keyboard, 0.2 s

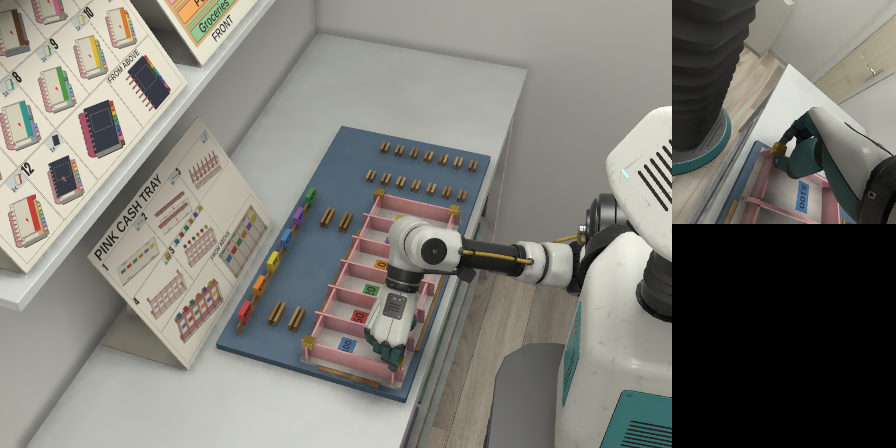R 82 1173 854, -1 100 -4, -38 -4 -93, 6, tips 15 32 124, 16 62 125, 7 45 63, -10 43 56, -22 42 51. Base. Camera 1261, -2 70 71, 100 2 0

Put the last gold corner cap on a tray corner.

> a1 f1 s1 x6
